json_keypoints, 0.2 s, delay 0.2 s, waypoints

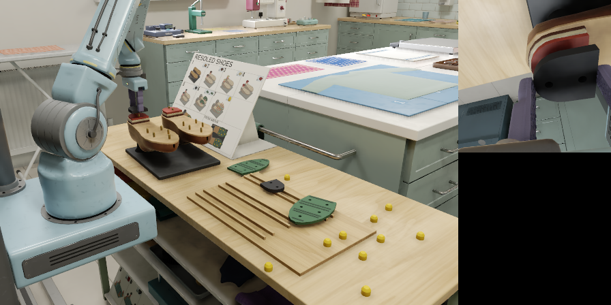R 355 362 917, -1 -1 -100, -6 -100 1, 51. Base. Camera -160 -842 1258, 55 75 -37, 80 -59 -1
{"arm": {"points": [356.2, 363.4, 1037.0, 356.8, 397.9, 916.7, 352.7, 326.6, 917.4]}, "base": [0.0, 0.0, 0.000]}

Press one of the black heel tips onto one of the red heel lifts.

{"arm": {"points": [355.9, 364.8, 1034.6, 356.3, 394.9, 914.4, 352.7, 333.0, 914.9]}, "base": [0.0, -0.1, 0.000]}
